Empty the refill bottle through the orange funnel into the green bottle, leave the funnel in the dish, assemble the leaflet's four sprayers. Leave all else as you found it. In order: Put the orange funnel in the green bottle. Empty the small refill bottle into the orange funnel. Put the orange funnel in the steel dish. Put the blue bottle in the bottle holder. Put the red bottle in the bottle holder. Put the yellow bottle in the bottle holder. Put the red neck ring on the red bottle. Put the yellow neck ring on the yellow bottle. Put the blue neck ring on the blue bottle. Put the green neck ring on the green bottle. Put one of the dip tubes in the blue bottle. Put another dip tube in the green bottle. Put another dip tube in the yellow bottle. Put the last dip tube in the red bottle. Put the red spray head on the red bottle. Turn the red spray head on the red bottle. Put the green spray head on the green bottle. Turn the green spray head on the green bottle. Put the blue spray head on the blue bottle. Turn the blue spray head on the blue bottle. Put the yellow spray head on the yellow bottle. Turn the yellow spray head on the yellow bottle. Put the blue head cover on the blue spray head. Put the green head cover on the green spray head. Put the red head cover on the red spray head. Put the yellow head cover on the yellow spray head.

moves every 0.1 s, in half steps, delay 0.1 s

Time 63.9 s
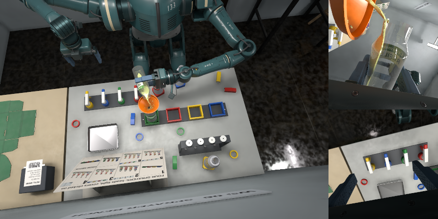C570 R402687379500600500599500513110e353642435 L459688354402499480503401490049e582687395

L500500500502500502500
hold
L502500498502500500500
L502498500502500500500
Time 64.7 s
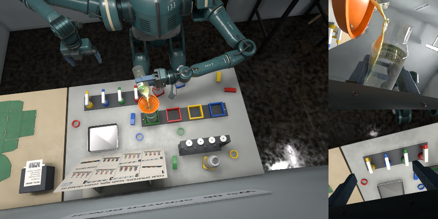C570 R402687379500600500599500513110e353642435 L459688354402499480504401487049e582687395

hold
L500500500502500500500
hold
L500500500502500502500
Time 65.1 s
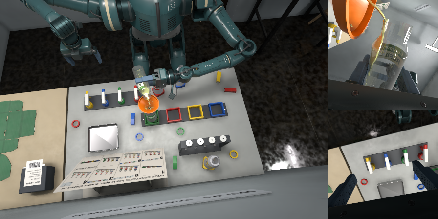C570 R402686379500600500599500513110e353642435 L460688354402499480504401486049e582687395

hold
L500498500502500500500
L500498500502500500500
L500500500502500500500
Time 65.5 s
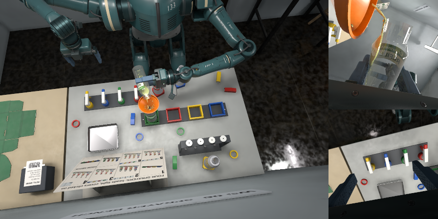C570 R402686379500600500599500513110e353642435 L460687354402498480505401485049e582687395

hold
hold
hold
hold
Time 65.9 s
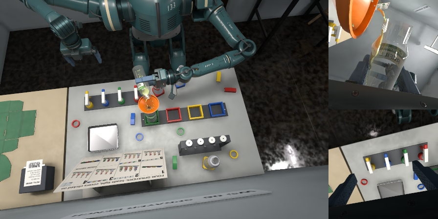C570 R402687379500600500599500513110e353642435 L460688354402498480505401484049e582687395

hold
hold
hold
hold
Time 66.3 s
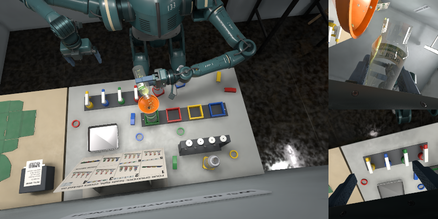C570 R402686379500600500599500513110e353642435 L460688354402498480505401484049e582687395

hold
hold
hold
hold
